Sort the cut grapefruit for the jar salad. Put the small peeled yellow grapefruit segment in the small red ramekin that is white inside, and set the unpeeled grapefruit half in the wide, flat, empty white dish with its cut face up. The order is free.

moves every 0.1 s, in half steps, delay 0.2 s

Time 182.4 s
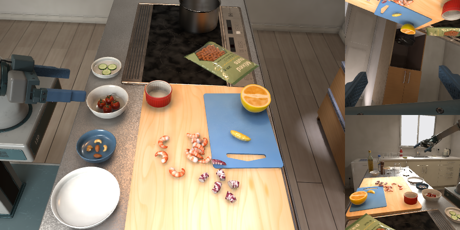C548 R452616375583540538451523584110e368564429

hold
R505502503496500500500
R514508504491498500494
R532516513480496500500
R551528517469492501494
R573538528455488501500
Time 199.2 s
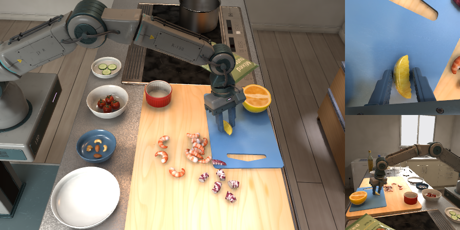C548 R546692413518596479414505450028e450613429

R500500500500502500500
R495500502500508500500
R488500503500514500500
R479500503500524500500
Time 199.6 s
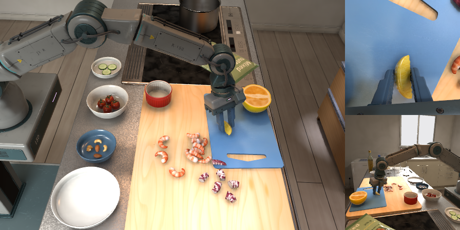C548 R546692413518596479413505452026e451613429

R471500504500532500500
R468500507500540500500
R465498508502542501500
R466500506502540501500
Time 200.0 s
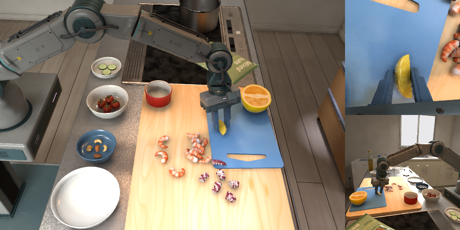C548 R541692414513596475405505471025e449610433

R470500503500536500500
R475500506499526502500
R480498504499514502500
hold
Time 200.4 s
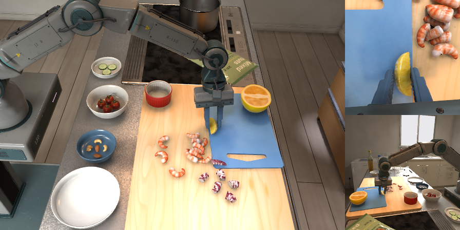C548 R535692415507596473400505493025e448609436

hold
hold
hold
hold
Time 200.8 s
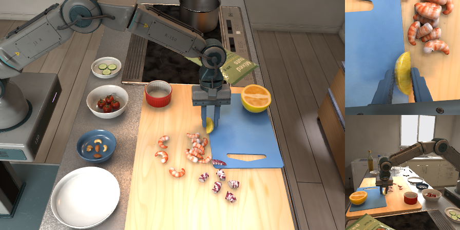C548 R533692415505596473400505497025e447607437

R500500500500500500509
hold
hold
hold
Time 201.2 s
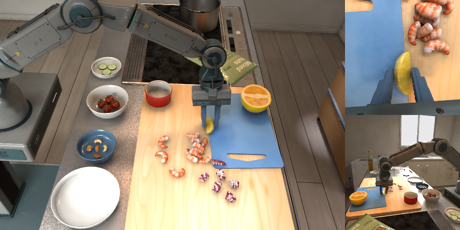C548 R533692415505596473400505497034e447608437

R500500500501500498500
R499500497500502491500
R501500494500506482500
R499500493499506478500
R500502491501506478500
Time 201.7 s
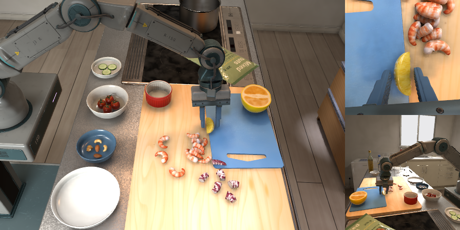C548 R533692415509596473400508498034e446607437

R500502496500504485500
R501500498500504491500
hold
hold
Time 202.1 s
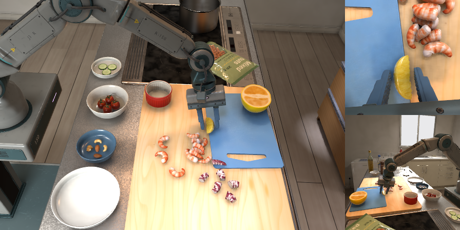C548 R533692413520594472402522502035e442601438

hold
R500502500500500500497
R500502500500500500496
R500502500500500500508
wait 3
R501502498500500500497
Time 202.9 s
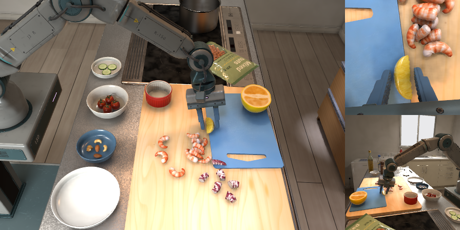C548 R533692413520594472402522502032e442601439

hold
R500500500501500498497
hold
R500500500
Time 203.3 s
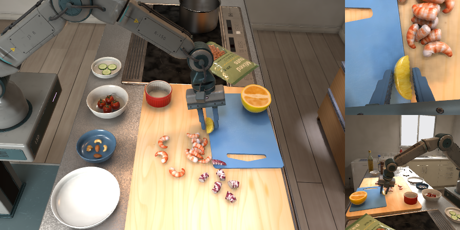C548 R533692413520594472402522502026e442601438

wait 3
R500500500500500500503
hold
R500500500500500500497
hold
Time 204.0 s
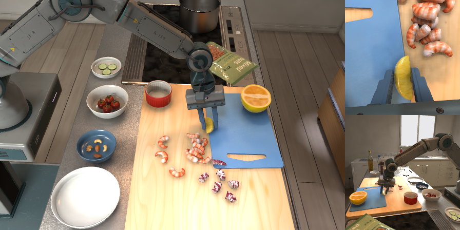C548 R533692413521594472403523502029e442600438

hold
hold
hold
R500500500500500500497
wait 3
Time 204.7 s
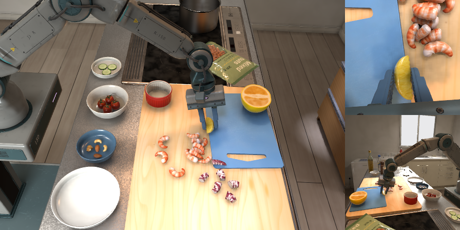C548 R533692414521594472403523502025e442600438

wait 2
R497490501
R495476502500498500500
R489454508499494502500
R482440516499488502500
R470436526498478504500e457452493
R461444532497468505500
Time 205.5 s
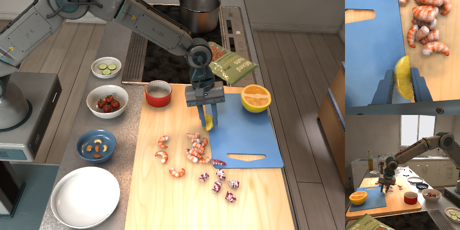C548 R532686415521594473402522500025e438596439

R454456536497462507500
R451466543497460505500
R448476546497460505500
R445484547496460505500
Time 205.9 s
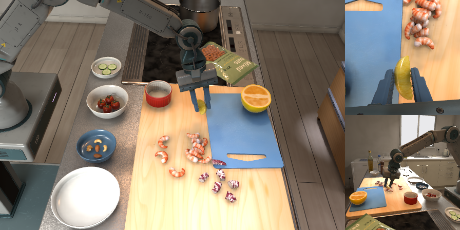C548 R524676421524594476404518478025e428586437

R442492548495460506500
R442494548495460506500
R442498548496462505500
R443500546494462504500
